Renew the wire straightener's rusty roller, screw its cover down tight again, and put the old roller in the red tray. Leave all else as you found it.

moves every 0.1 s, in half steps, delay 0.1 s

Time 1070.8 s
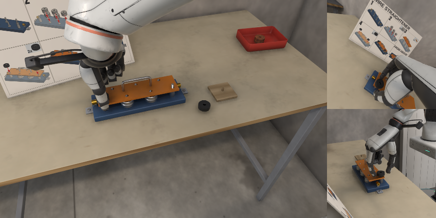C546 R457608366501600500463501593026t521533676i522600678m509562605r486557594l469555585e549494289

R504498501499466502500
R503496503499476502500
R502496501500486502500
R504496499500494502500
hold
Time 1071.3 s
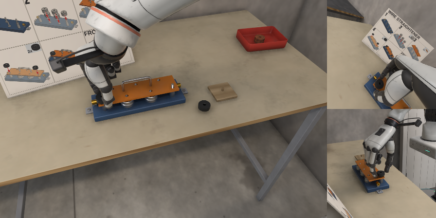C546 R457608367500600500441500581026t521533676i522600678m509562605r486557594l469555585e553492290

R502498500
Rt500502500i499497500
Rt500508500i500491500
Rt500511500i500487500
Rt500511500i501488500
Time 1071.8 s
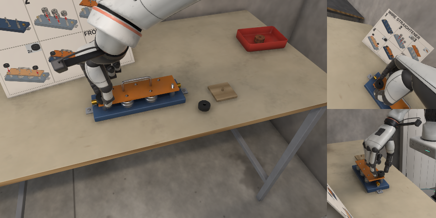C546 R457608367500600500441500581019t521538676i522595679m509562605r486557594l469555585e553492290

Rt500499500i500496499
Rt501502498i501494497m500500498r500500498l501501498
Rt501506497i501490496m500499495r500500496l501501496
Rt501508498i502489497r500500496
Rm500500495r500500496l501501496
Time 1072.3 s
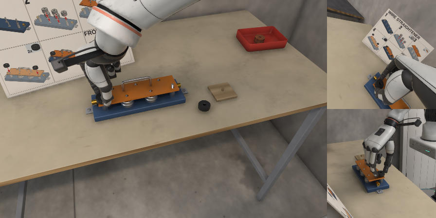C546 R457608367500600500441500581016t521540676i521593678m509562602r486557591l470556582e553492290

Rm500500495r500500496l501501496
Rr500500496
Ri501489497m500500496r500501496l500501497
Rm500500496r499501496l500501497
hold
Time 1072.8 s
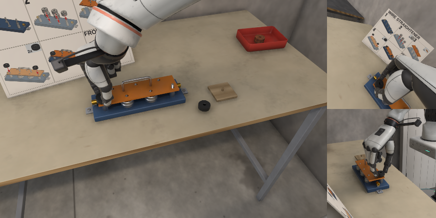C546 R457608367500600500441500581015t521541676i522593678m510562595r486558585l470558576e553492290

R503496497500502500500m500501496r499501496l500501497
R503496497500508500500
R501498498498516500500
R501498498500524500500m500502498r500502499l500501499
R503498497500530500500
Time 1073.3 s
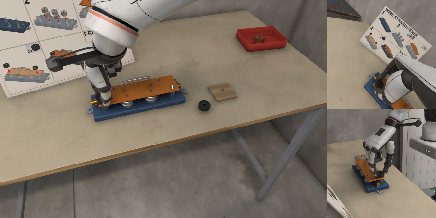C546 R457608367500600500446500584016t521541676i522593678m510563590r486559580l469559573e552492290

R501498498500534500500
R502498500502536500500
R501498498501536498500
R501498498500536498500
R503498497500536500500
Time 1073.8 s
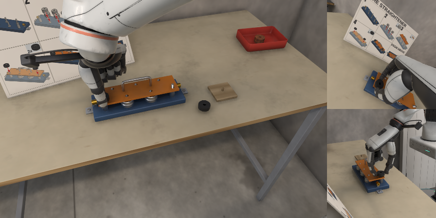C546 R457608367499600500475500597017t521541676i522593678m510564589r486560580l469560572e548494289

R503498497502536500500
R503498497501536498500
R501498498500536498500
R501498498500536498500
R501498498500536498500
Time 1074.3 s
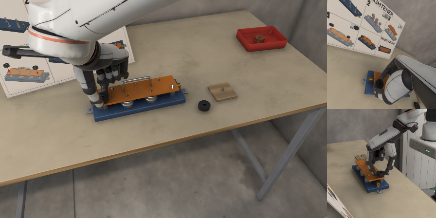C546 R457608367499600500508500600017t522541676i522593678m510564589r486560580l469560572e542498290

R501498498500536500500
R501498498500536500500
R501498498500534498500
R502498500500536498500
R502498500500536500500
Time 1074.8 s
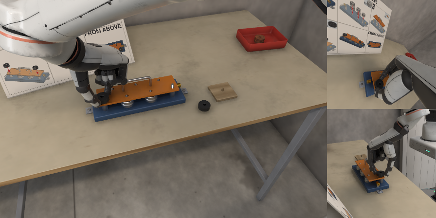C546 R456608367500600500544500590017t522541676i522593678m510564589r486560580l469560572e534505292

R501498498500534500500
R501498498500534498500
R501498498500534498500
R502498500500534500500
R502498500500534500500
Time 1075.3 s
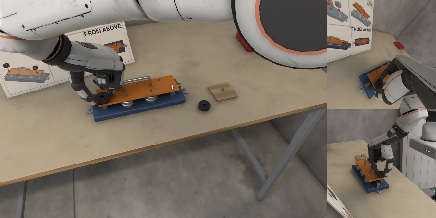C546 R456608367500600500571500570017t522541676i522593678m510564589r486560580l469560572e526514295

R502498500500534498500
R502498500498532499500
R504498499498526500500
R504496499500518500500
R502496500500512500500
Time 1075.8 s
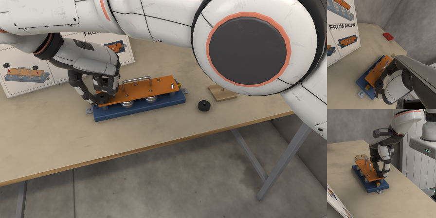C546 R456608367500600500588500547017t522540676i522592678m510564589r486560580l469560572e521525300

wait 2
Rt501506499i501493499r500501499
Rt500502500i500498500
Rt500499500i500501500r500499500
Rt500499500r500499500
Rt500498500i500501500
Rt500497500i500502500
Rt500495500i500505500m500499503r500500502l500499502
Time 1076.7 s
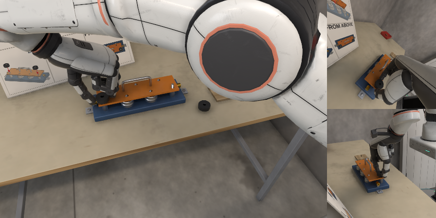C546 R456608367500600500590500544020t521539676i522594678m510564589r486560580l469560572e520528301

Rm500499508r500499505
Rm499499508l500498505
Rm499500509r500498509l501497508
Rm499500503
R504498499500496500500m500500503r499500505l501500504
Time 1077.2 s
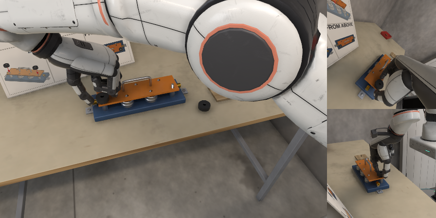C546 R456608367500600500590500544026t521534676i522600678m509563598r486558586l469557578e520528301

R504498499500490500500m500500503r500500503l501500502
R502496500500480500500r500500503l501500502
R501496498500470500500m500500503
R501496498500460502500m500500503l500499502
R503496497500456502500
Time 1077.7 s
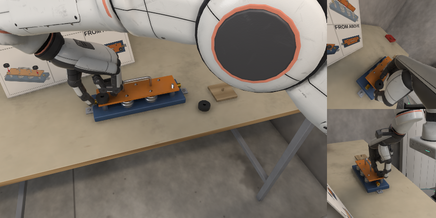C546 R456608367501600499582500557026t521534676i522600678m509563602r486558593l470556584e522522299

R504496499500454502500m500499502
R504496499500454502500
R503496497502454501500
R503496497502454501500
R501496498500454502500
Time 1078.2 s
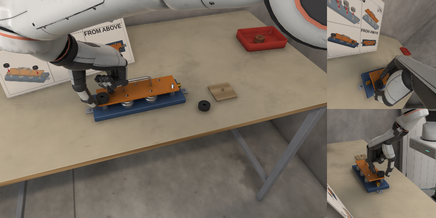C546 R456608367500600499551500586026t521534676i522600678m509561605r486558594l469555585e531508293

R502496500500454502500
R504496499500454502500
R504496499500456502500
R504498499500456502500
R504498499500454502500
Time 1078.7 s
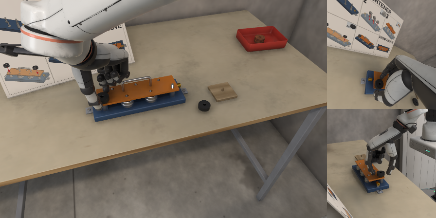C546 R456608367500600499510501599026t521534676i522600678m509561605r486558594l469555585e541499290

R504496499500454502500
R502494500500454502500
R502496501500454502500
R502496500499456502500
R504496501499460502500
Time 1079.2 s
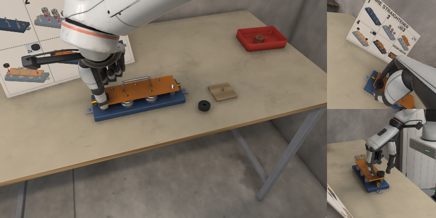C546 R457608366501600500467500594026t521534676i522600678m509561605r486558594l469555585e549494289

R504496501500466502500
R504496501500476502500
R502496501499486502500
R502498501499494502500
hold
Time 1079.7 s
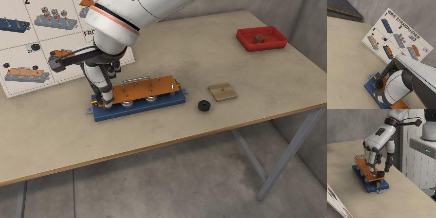C546 R457608367501600500442500582026t521534676i522600678m509561605r486558594l469555585e553492290

hold
R504498499500500500500t500502500i499496499
Rt500508500i499491500
Rt500511500i500488500
Rt500511500i501488500
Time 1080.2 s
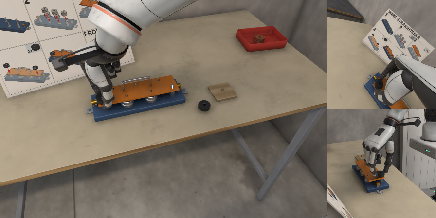C546 R457608367500600500441500581018t521538676i521594678m509561605r486558594l469555585e553492291

Rt500499500i500497499
Rt501502498i501494497m500500498r500500498l501501498
Rt501507497i502491496m500499495r500500496l501501496
Rt501508498i502490497m500499495r500500496
Ri501490498m500500495r500500496l501501496
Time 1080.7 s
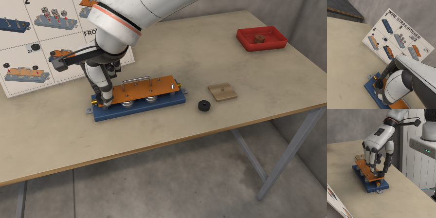C546 R457608367500600500441500581015t521541676i522592678m509561602r486558591l470556582e553492291

Rm500500495r500500496l501501496
R501496498r500500496
Rm500500496r500501496l500501497
Rm500500496r500501496l500501497
hold
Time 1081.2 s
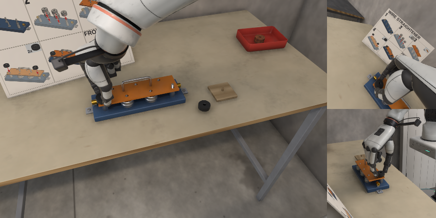C546 R457608367500600500441500581015t521541676i521592678m509561595r486558585l470558576e553492291

R503496497500504500500m500501496r499501496l500501497
R503496497500508500500
R501498498500516500500
R501498498500524500500m500502498r500502499l500501499
R501498498500530500500
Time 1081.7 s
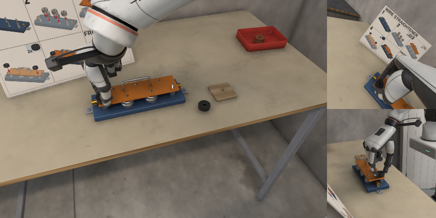C546 R457608367500600499449501586015t520541676i521592678m510562590r486559580l469559573e552492290

R501498498500534500500
R501496498502536500500
R501496498502536500500
R501498498500534498500
R502498500500536498500
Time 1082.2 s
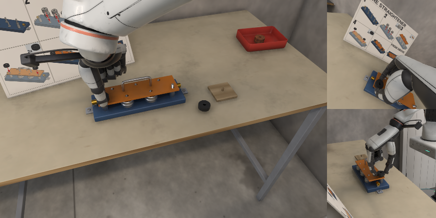C546 R457608367499600500478500598016t520541676i521593678m510564589r486561580l469560572e548494289

R501498498501536498500
R501498498502536500500
R501498498500536500500
R501498498500536498500
R501498498500536498500
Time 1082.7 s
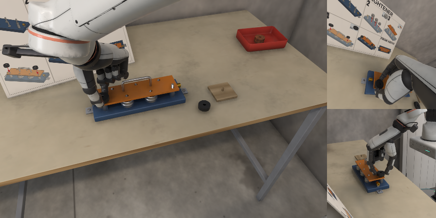C546 R457608367499600500512500599016t521541676i521592678m510564589r486561580l469560572e542498290

R501496498500536500500
R501498498500534500500
R501498498500536498500
R501498498500536498500
R501498498500534500500
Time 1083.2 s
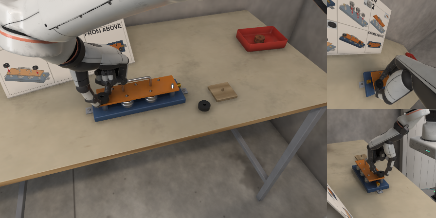C546 R456608367500600500544500590016t521541676i521592678m510564589r486561580l469560572e534505292

R501498498500536500500
R501498498500536498500
R502498500500536498500
R502498500500536500500
R502498500500534500500
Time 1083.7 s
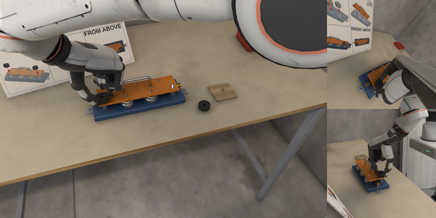C546 R456608367500600500571500570016t521541676i521592678m510564589r486561580l469560572e527514295

R502498500498534500500
R501498498498532500500
R501498498500528500500
R502498500500520500500
R502498500498512500500
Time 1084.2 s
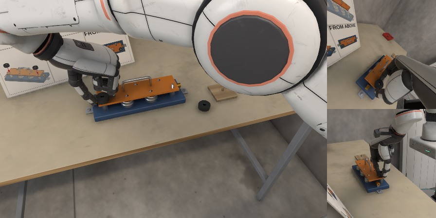C546 R456608367500600501589500546016t521541676i521592678m510564589r486561580l469560572e521525299

hold
Rt502507498r499501499
hold
hold
Rt501504500i501495499
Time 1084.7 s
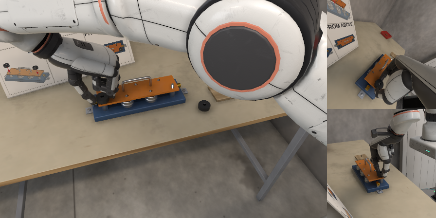C546 R456608367500600500590500544017t521540676i521593679m510564589r486561579l469560572e520527301

Rt499500500i500500501r501500500
Rt500499500i500501500
Rt500498500i500501500
Rt500498500i500502499
Rt500497500i500502500r499500500
Rt500495500i500506499m500498506r499498505l501498504
Ri500504500m500497510l500498504
Rm499499512r500496506l501497508
Rm499500509r500498507l500499505
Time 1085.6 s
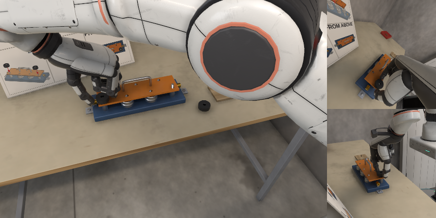C546 R456608367500600500590501544025t521535676i521599678m510562595r486559583l469558575e520528301

R504498499500498500500m499501506r500499506l500501504
R504498499500494500500r500501505l501500502
R504496499502484500500m500500502r500500503l501500502
R501496498502474500500r500500503
R501496498500464500500m500500501l500499502
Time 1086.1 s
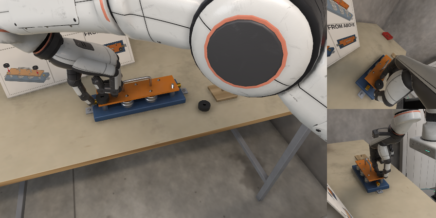C546 R456608368500600500587500549026t521534676i522600678m509562604r486557592l469557582e521525300

R501498498500458500500
R503496497500456502500
R503496497500454502500l501499501
R504496499500454502500
R502498500500454502500
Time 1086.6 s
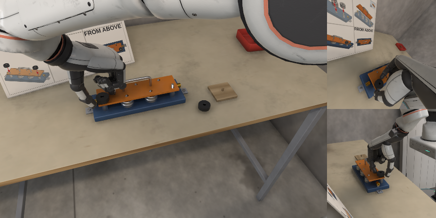C546 R456608367500600500562500579026t521534676i522600678m509561605r486557594l469556584e528512294

R502496501502456501500
R504496499502456501500
R504496499500454500500
R502496500500454500500
R502496500500454502500
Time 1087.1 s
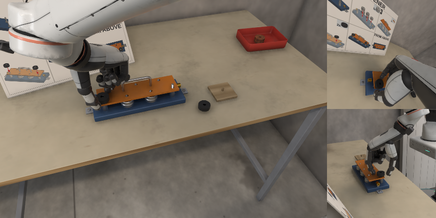C546 R456608367501600500523500597026t521534676i522600678m509561605r486557594l470555585e538502291

R504496499500454502500
R506496499500454502500
R504496499500454502500
R502496500499454502500
R502496501499456502500
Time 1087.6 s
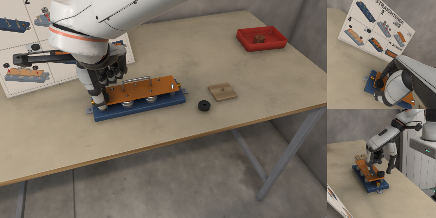C546 R457608366501600500479500598026t521534676i522600678m509561605r486557594l470555585e547495289

R504496501500458502500
R504496499499462502500
R504496499499470502500
R502496501500480502500
R502498501500490502500
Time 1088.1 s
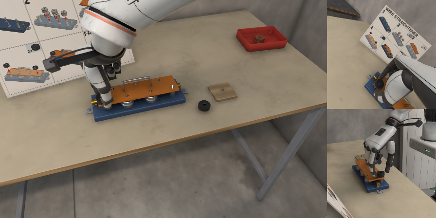C546 R457608366501600500447501585026t521534676i522600678m509561605r486557594l470555585e552492290

hold
hold
hold
Rt501504501i500493500
Rt500510501i500488500
Rt500511500i500487500
